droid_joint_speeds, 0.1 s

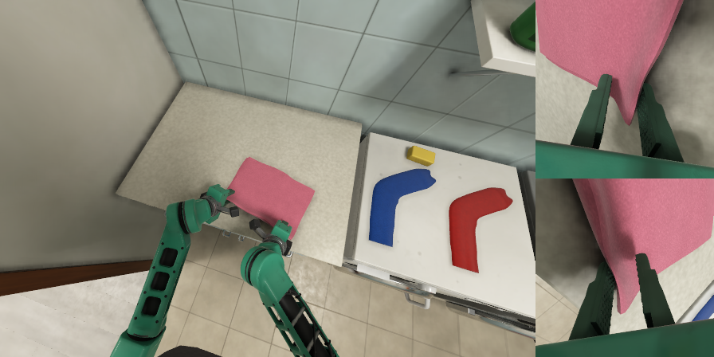R joints -50 -46 58 87 120 100 122, 342 -16 880, 53 -13 -84, 81 -21 54, 25. L joints -1 -43 31 114 164 82 52, 399 200 881, 53 -13 -84, -81 21 -55, 29. Torso joints 345. Base. Camera 254 15 1542, 35 10 -93, 27 -96 0

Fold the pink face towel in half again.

[0.00, 0.00, 0.00, 0.00, 0.00, 0.00, 0.00, 0.69, 0.00, 0.00, 0.00, 0.00, 0.00, 0.00, 0.00, 0.69, 0.000, 0.000, 0.000, 0.00]
